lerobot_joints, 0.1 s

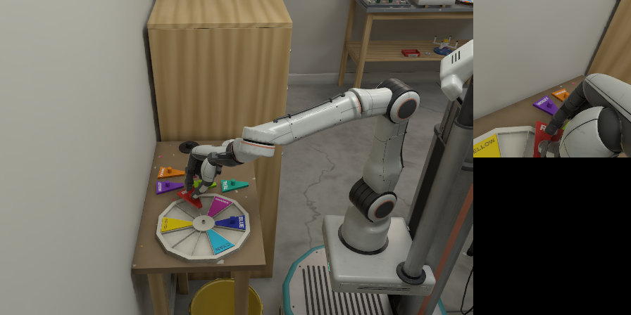R joints -24 -5 106 -64 68 84, 624 112 70, 36 14 -92, 58 -81 10, 0, tips 22 52 176, 23 82 178, 10 64 90, -14 61 80, -31 59 72. Torso joints 200. Camera 457 1069 881, 3 -81 -58, -100 -4 0
{"j1.pos": -24.3, "j2.pos": -5.5, "j3.pos": 105.7, "j4.pos": -64.0, "j5.pos": 67.6, "j6.pos": 84.4, "grip.pos": 0, "thumb_x.pos": 22.1, "thumb_y.pos": 52.2, "thumb_z.pos": 176.1, "index_x.pos": 23.1, "index_y.pos": 82.5, "index_z.pos": 177.8, "middle_x.pos": 9.6, "middle_y.pos": 63.9, "middle_z.pos": 89.7, "ring_x.pos": -14.5, "ring_y.pos": 61.3, "ring_z.pos": 79.5, "little_x.pos": -31.4, "little_y.pos": 58.9, "little_z.pos": 72.4, "t1.pos": 199.7}

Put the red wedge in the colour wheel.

{"j1.pos": -25.9, "j2.pos": -2.8, "j3.pos": 105.0, "j4.pos": -66.4, "j5.pos": 69.7, "j6.pos": 88.7, "grip.pos": 0, "thumb_x.pos": 23.0, "thumb_y.pos": 61.6, "thumb_z.pos": 173.3, "index_x.pos": 24.0, "index_y.pos": 73.4, "index_z.pos": 174.8, "middle_x.pos": 9.5, "middle_y.pos": 63.9, "middle_z.pos": 90.2, "ring_x.pos": -14.7, "ring_y.pos": 61.7, "ring_z.pos": 79.0, "little_x.pos": -30.8, "little_y.pos": 58.9, "little_z.pos": 72.5, "t1.pos": 199.7}
